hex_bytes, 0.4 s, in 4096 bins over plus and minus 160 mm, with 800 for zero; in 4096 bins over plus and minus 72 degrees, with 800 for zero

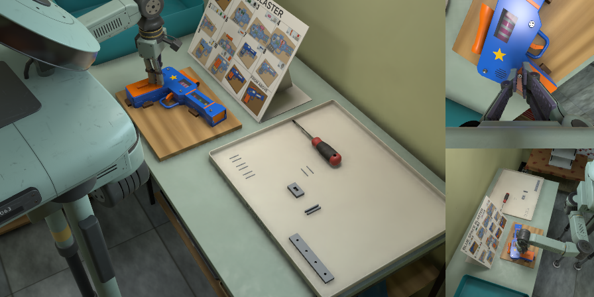R -214 925 1222, 0 100 0, -33 0 -94, 8. Base. Camera 1004, -2 71 71, 100 3 0

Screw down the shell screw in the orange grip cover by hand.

7E683A802801801D64FFF800800800
